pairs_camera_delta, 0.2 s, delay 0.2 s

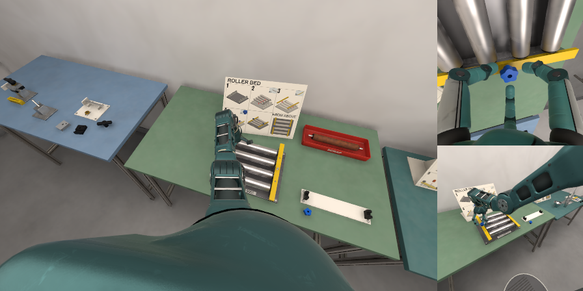R 34 27 914, -20 66 72, -79 32 -51, 47, tips 0 -32 152, 28 16 153, -27 16 152. Base. Camera 861, 0 -56 -83

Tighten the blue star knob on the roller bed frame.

position x=+0 y=+1 z=+3 rotation rx=+0.4 ry=-23.6 rz=-35.2 grip=+1 index index_x=+0 index_y=+0 index_z=+0 middle middle_x=+0 middle_y=+0 middle_z=-1 | base forward=+0 left=+0 turn_left=+0.0
